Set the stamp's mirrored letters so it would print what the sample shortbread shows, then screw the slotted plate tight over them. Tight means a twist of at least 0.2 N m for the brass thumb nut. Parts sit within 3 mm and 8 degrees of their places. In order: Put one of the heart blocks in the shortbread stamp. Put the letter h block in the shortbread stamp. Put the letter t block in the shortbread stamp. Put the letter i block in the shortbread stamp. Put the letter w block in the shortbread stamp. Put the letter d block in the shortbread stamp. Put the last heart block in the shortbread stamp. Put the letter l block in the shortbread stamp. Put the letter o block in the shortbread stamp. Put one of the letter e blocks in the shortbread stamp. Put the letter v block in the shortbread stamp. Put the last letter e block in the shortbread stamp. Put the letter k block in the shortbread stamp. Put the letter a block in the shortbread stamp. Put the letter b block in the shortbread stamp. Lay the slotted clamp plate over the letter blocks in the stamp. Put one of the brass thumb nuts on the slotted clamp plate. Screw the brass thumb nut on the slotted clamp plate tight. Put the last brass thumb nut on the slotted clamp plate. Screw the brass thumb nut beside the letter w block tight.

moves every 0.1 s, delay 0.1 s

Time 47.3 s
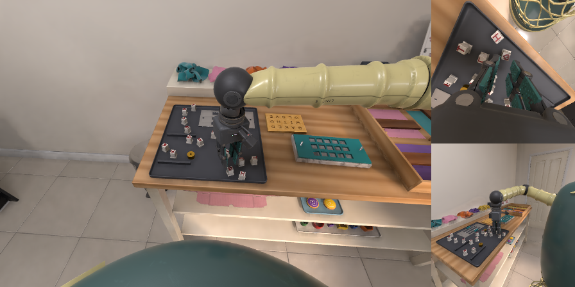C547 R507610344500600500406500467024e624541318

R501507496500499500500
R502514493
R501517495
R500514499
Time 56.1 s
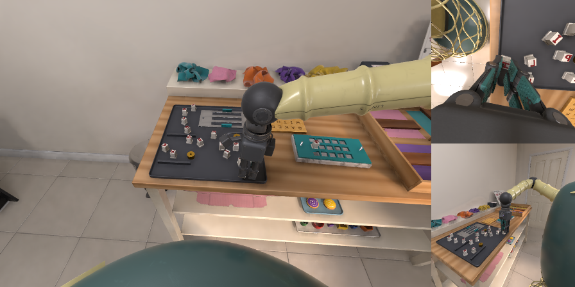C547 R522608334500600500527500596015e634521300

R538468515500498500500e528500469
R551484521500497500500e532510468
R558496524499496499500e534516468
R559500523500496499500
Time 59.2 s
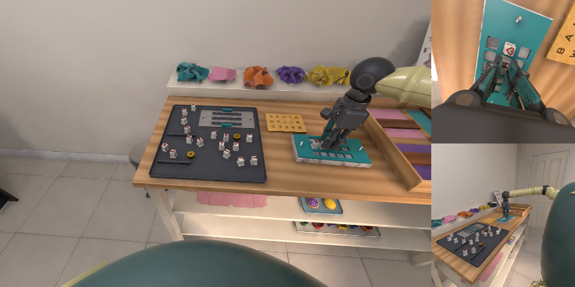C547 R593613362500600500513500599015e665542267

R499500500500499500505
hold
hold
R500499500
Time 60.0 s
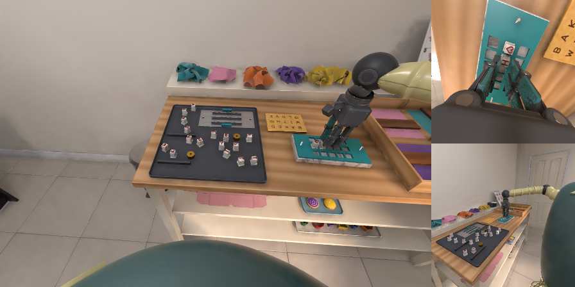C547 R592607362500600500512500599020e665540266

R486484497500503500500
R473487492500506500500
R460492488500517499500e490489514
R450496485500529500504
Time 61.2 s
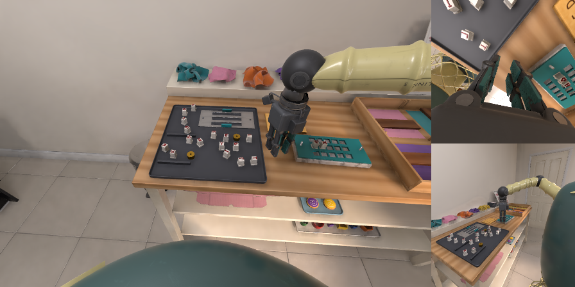C547 R538604347501600500598499521024e640516291

R468516491500519501500
R483518495500508501500
R495512498
hold
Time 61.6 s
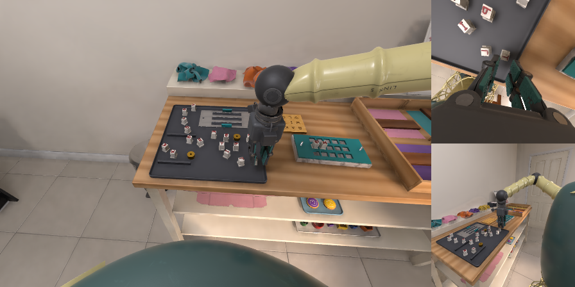C547 R529610344500600500600500504024e633515297

R500500500500500500500
hold
R499501501
R499507503
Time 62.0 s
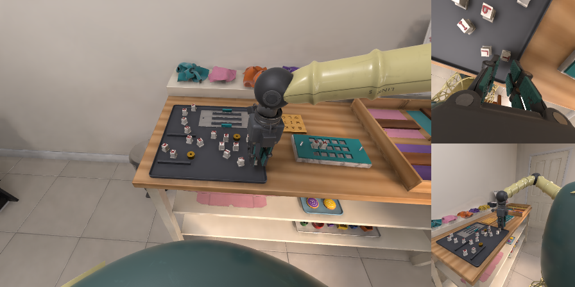C547 R529611344500600500600500504024e633515297

R500513505500499500500
R500515504
R500514501
R499508499
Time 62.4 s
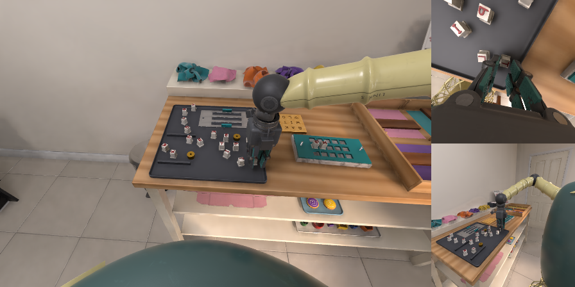C547 R529617345500600500600500505024e632518300

R499502500500500500486
Re502504501
hold
hold
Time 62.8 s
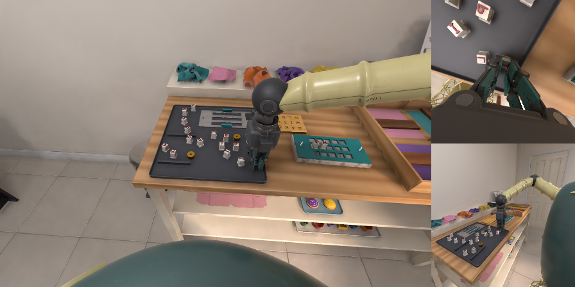C547 R529617345500600500600500505015e632519300

R500498500
R500490500500500500494
R502479500500499500500
R509466502500497500500
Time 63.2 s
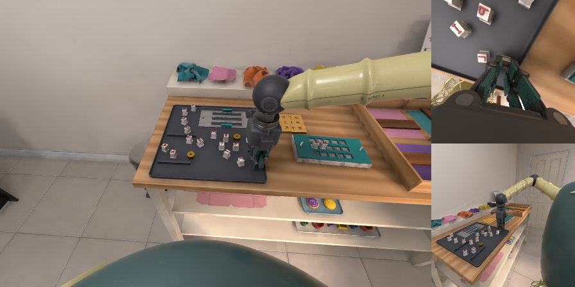C547 R529613345500600500600500505015e633517298

R520459505500492500500
R536469508500481500500
R550486511499471500500
R557497513499465500500e537528472
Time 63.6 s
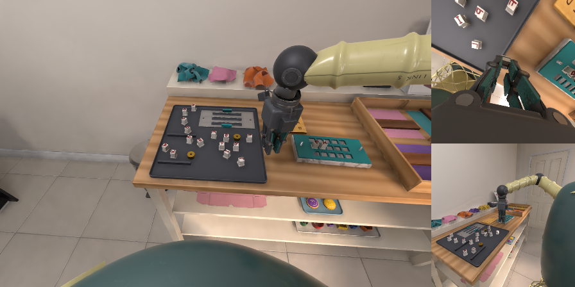C547 R544600349499600500595500531015e644517286

R558500513500462499500e535530472
R557500513501462499500
R556501513500462499500
R557501513500462499500
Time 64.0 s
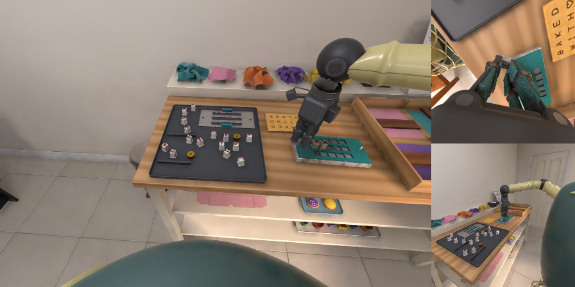C547 R569600354499600500563501578015e657529274

R557501513500463499500
R558503513500466499500
R555508512500472499500e516521480
R540516510500483499500
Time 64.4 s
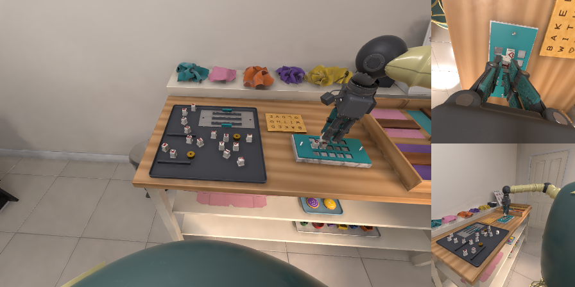C547 R593601360499600500518500598015e666538263

R522523506500493499500
R508522503
R500516500
R499509499
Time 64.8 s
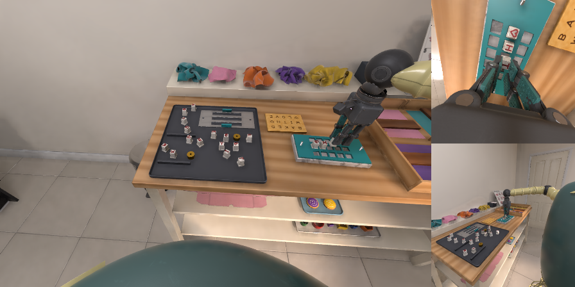C547 R599610361500600500512500599015e667542262

hold
hold
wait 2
R498501500
R497502500
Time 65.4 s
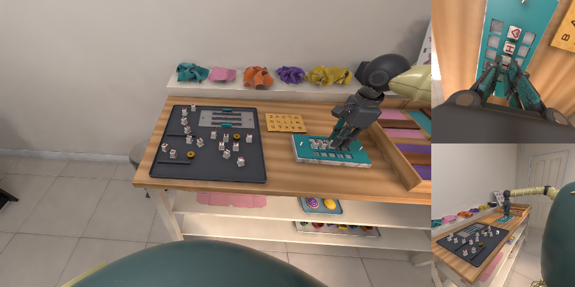C547 R599611361500600500512500599015e667543263

R498503500
R499503500
R500504500
R500505500
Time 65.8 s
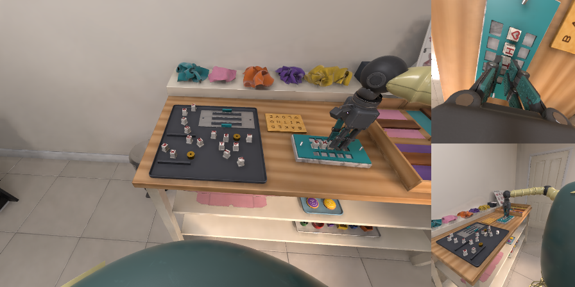C547 R599612361500600500512500599015e667543263

hold
hold
R499500500
hold
R499500500500500500515
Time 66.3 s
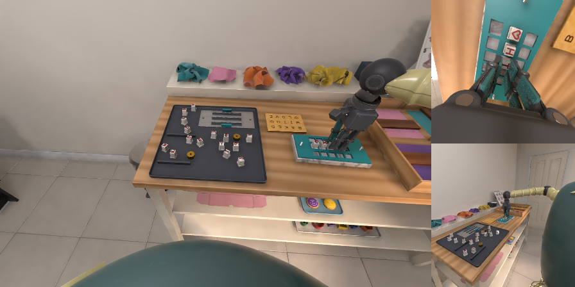C547 R599613361500600500512500599015e667544263

R499500500500500500505
hold
hold
hold
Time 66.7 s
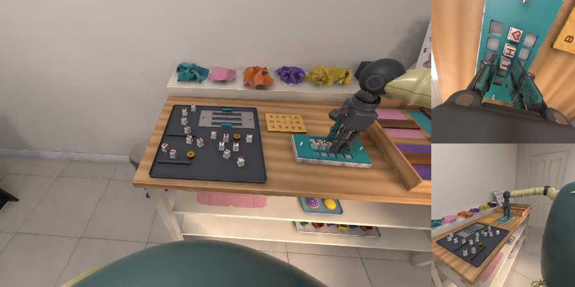C547 R599613361500600500512500599030e667544263

hold
hold
hold
R500498500
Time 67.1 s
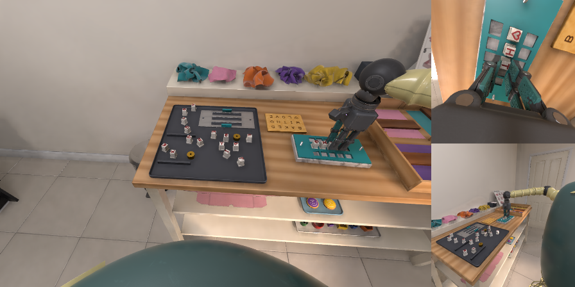C547 R599613361500600500512500599020e667544263

R500493500
R499486500
R499482500
R496480499
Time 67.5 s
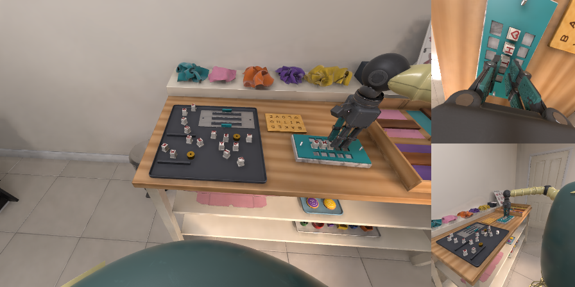C547 R599608361500600500512500599020e667541262

R482483498500503500500
R465487497500507500504e491491515
R450493497500518500500
R442497496500530500500
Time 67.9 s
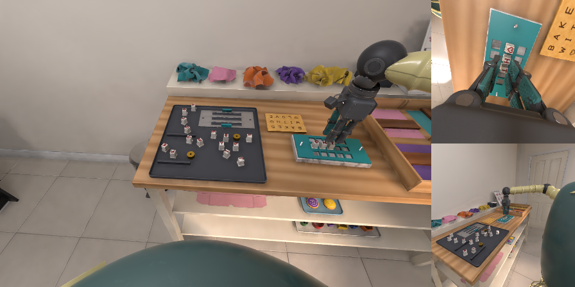C547 R585602360500600500526500597024e663536268

R442499495500536500500
R445499495500539500500
R447500495500540501500e475482528
R447501494500540501500e474483528
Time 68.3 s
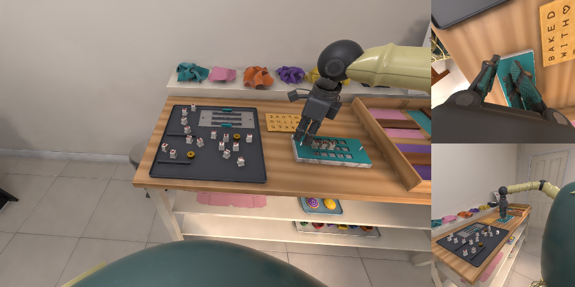C547 R561602358501600500574500567024e652527282

R447500494500540501500e469480529
R446499496500540501500e465476529
R446499495500540500500e463476527
R447499495500540500500
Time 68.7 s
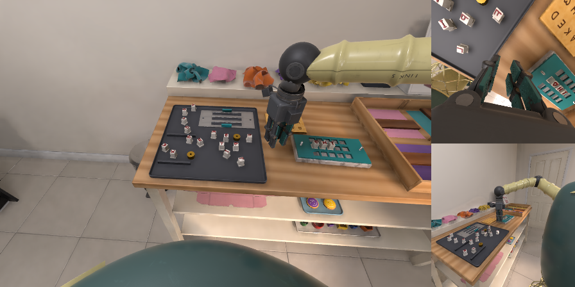C547 R538602356501600500599499513024e637517294

R447500494500540501500
R447501495501539501500
R445507495501534500500
R446512496500528501500
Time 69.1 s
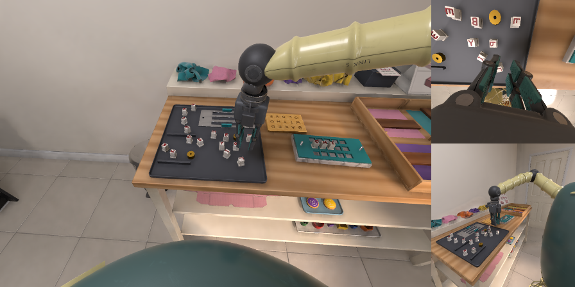C547 R514603353501600500591499458024e616506305

R461517497500518501500
R481519498500508501500e483505515
R494512499
R499504500
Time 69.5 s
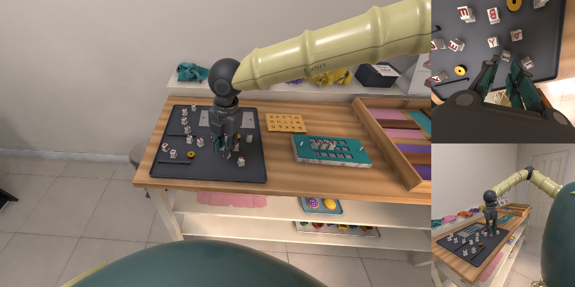C547 R503610352500600500582500443024e606506311

hold
hold
hold
hold
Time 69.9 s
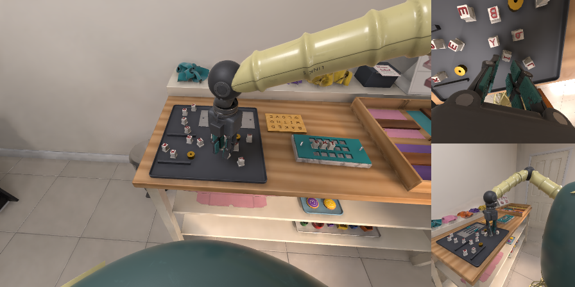C547 R503611352500600500582500443024e606506311

hold
R500500500
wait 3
R502507502500501500500
R504514504500502500500
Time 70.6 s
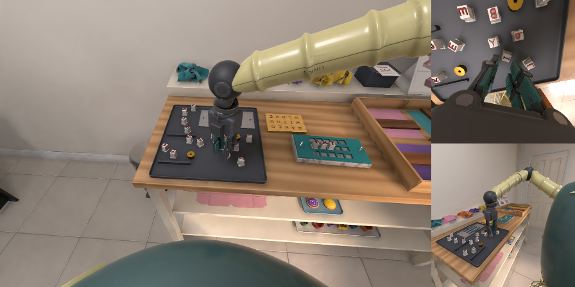C547 R504613353500600500582500442024e606506312

R503517503
R501514501
R500508500
R500502500500500500486
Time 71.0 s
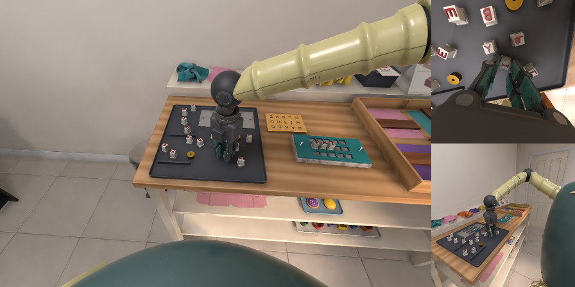C547 R505618354500600500581500442024e606509314

hold
hold
hold
R500497500
R500488500500500500494
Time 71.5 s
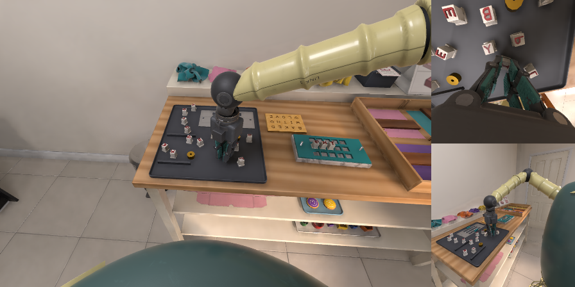C547 R505617354500600500581500442015e606509313

R501477500
R512465500500497500500
R526459501500492500500
R543469502500481500500
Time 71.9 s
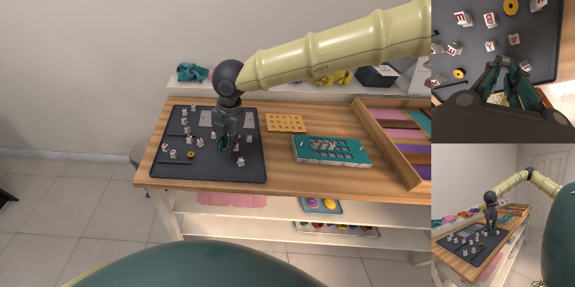C547 R509606354500600500583500445015e613504306

R555487503500470499500e551520475
R558498504499463499500
R558501504499461499500
R558501504500460500500
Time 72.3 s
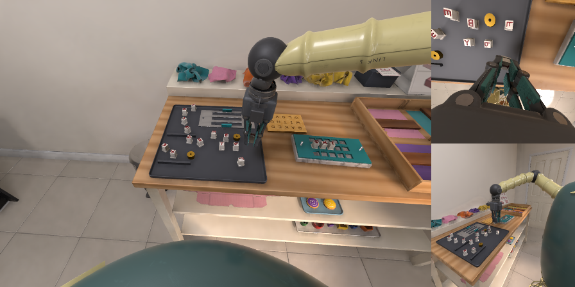C547 R531600355500600500599500487015e634514294

R558501504500459500500
R558501504500459499500
R557500505500459499500e534526470
R556500505500460499500e531525470
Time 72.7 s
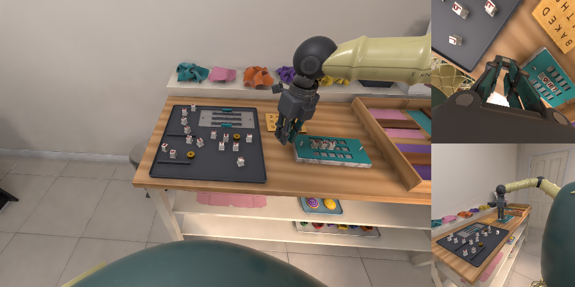C547 R556600356499600500588501547015e652525281

R557501505500460499500e528525471
R556501505500460499500
R556501505500462499500
R559503505500466499500
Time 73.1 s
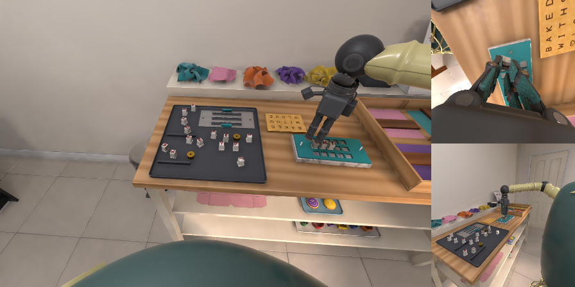C547 R581600358499600500546500589015e663535268

R560507505500472499500
R548516503500482499500
R531524502500492499500
R514523501e505514496
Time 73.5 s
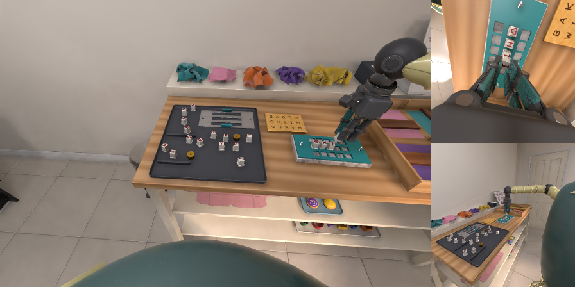C547 R603605360499600500513500599015e668542258

R503517501
R499510500
hold
hold
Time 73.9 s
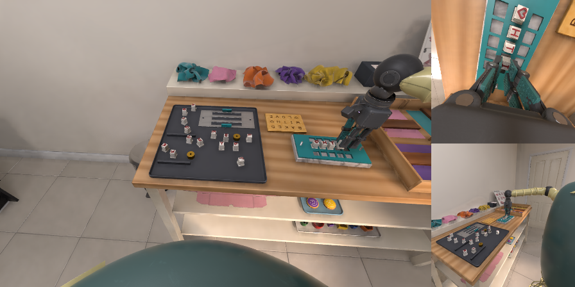C547 R606611360500600500512500599015e669545258

hold
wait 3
R499500501
hold
R499499500
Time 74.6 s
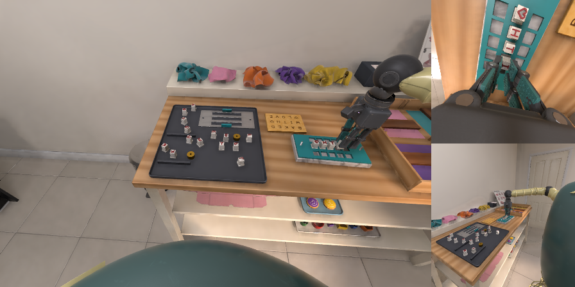C547 R606611360500600500512500599015e669545259

hold
R499500500
R499502500
R498504499
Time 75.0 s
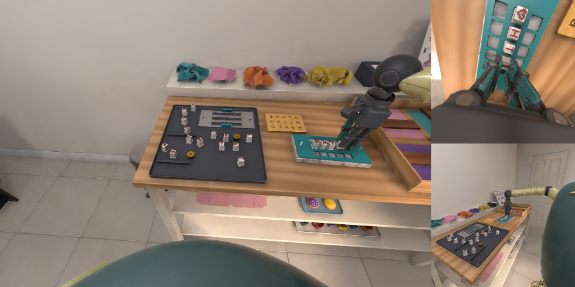C547 R605611360500600500512500599015e669545259

R498505499
R499504500
R500504500
R500505500
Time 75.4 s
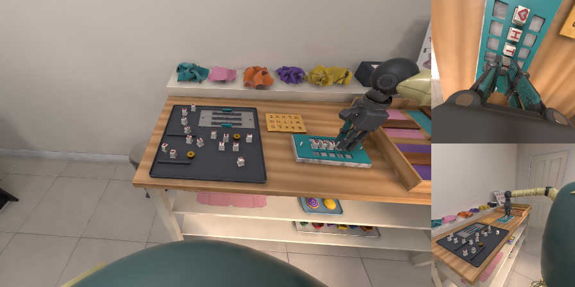C547 R605613360500600500512500599015e669545259

R499503500
hold
R499501500
hold
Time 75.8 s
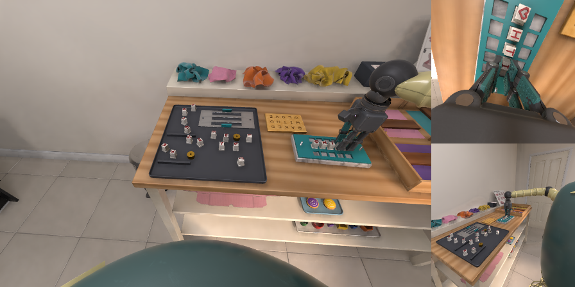C547 R605614360500600500512500599015e669546259

R499501500500500500514
R499501500500500500505
hold
hold
hold
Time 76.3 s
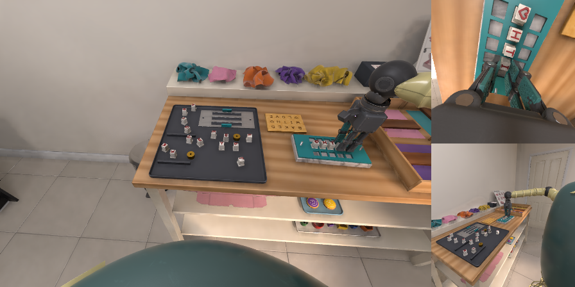C547 R605614360500600500512500599020e669546259

R500493500
R500486500
R499481500
R497480500
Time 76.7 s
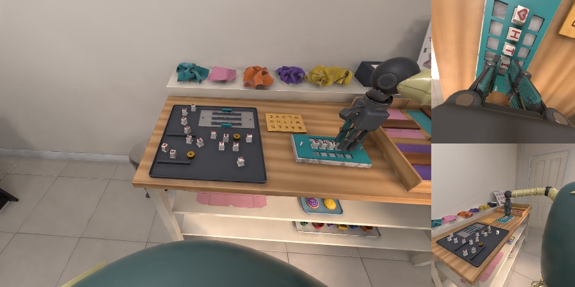C547 R605610360500600500513500599020e669544258

R484481501500499500500
R469484502500498500504
R453490503500495500500e487492526
R441496503500492500500e482493535
